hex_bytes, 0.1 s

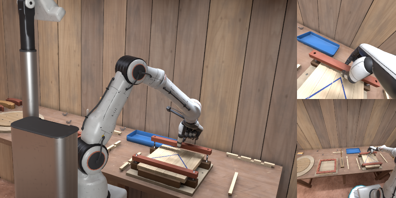R 213 668 1550, -22 97 13, 45 -2 89, 9, tips 21 48 175, 21 92 177, 9 64 89, -14 61 80, -31 59 73. Base. Camera 790, 2 27 96, 100 -6 0

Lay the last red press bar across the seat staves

7FA80E815800800800FFF800800800800800800800800800800800800800800800800800800
